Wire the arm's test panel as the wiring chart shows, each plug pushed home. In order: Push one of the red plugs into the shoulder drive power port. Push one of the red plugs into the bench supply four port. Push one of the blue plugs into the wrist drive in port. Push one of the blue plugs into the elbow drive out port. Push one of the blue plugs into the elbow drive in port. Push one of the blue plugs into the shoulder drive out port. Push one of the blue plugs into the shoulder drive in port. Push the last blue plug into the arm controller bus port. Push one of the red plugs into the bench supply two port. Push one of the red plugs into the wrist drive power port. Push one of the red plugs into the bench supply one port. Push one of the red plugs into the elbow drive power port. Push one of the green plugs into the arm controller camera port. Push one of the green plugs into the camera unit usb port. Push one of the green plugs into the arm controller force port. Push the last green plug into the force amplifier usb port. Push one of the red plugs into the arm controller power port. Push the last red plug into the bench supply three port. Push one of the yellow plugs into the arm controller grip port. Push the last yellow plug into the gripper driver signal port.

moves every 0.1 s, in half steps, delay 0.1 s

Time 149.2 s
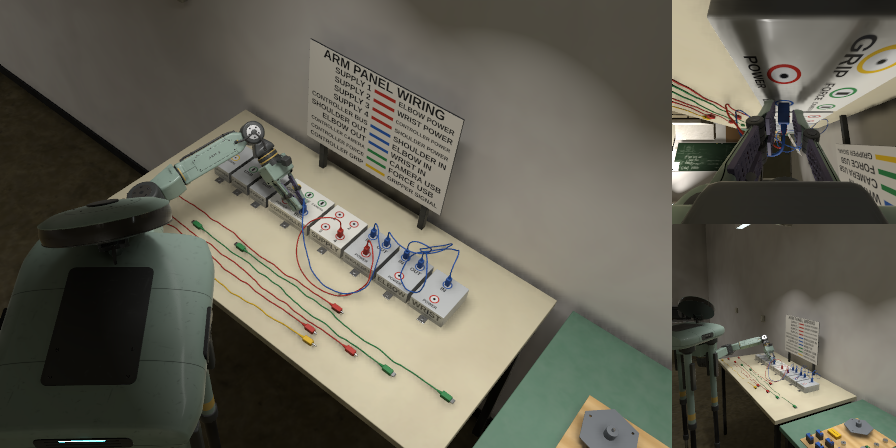C548 R495873612559564451564500577028e391853586

hold
R498496502
R490470508
R481440515
R469420519500500498500e498454500
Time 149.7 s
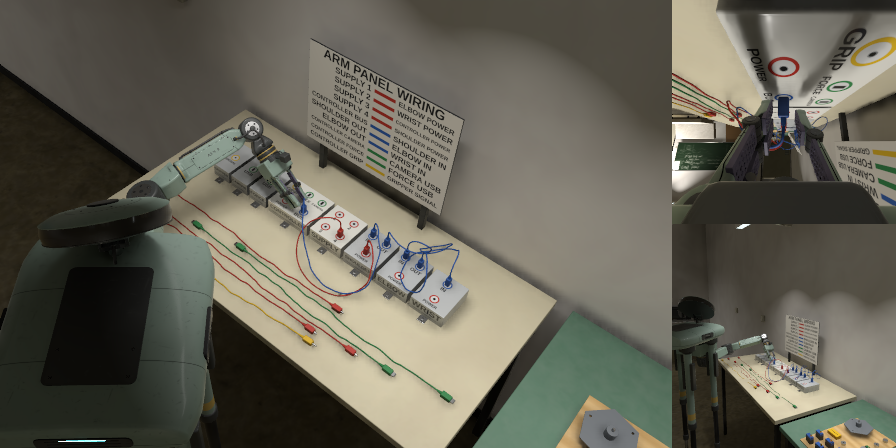C548 R493866614559564451564500577028e391850586

R459412524500500496500e492452496
R443410527502500492500e482460495
R427410527503500488500e468468491
R409422528503500484500e453482488
R399440529503500484500e449492486
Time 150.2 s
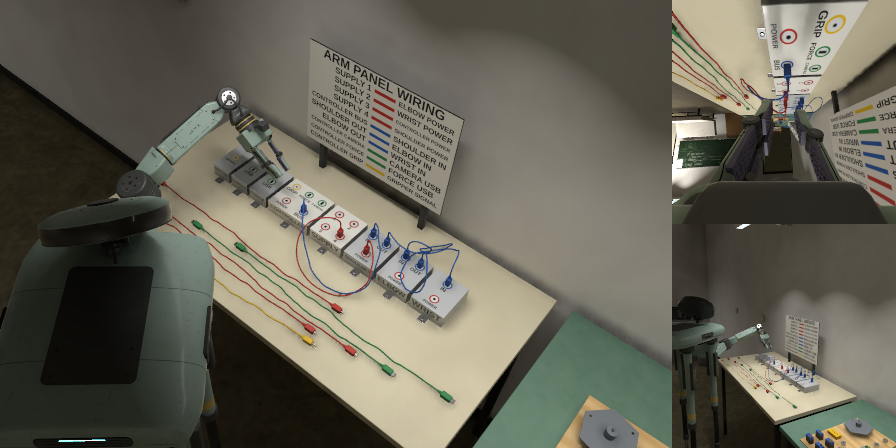C548 R475843621565560453563492577028e384840584

R389458529510498492500e443482485
R381468529518498503500e441472475
R385480523527496517500e445458472
R387490523533492531500e444446466
R391498523538490544500e450436462
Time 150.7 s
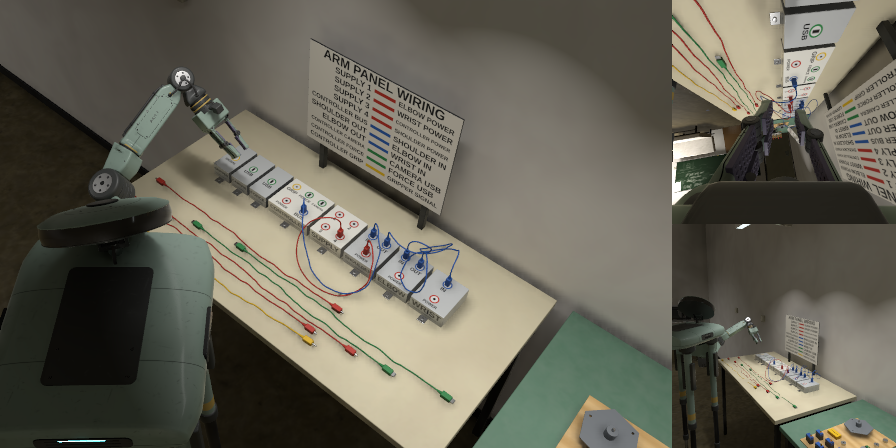C548 R444835628562572469561481577028e368831577

R393506523538488552500e456434458
R403512522539488556500e462438456
R409518520537490558500e470444459
R419522520535492558500e476450463
R423528520535492558500e480456465
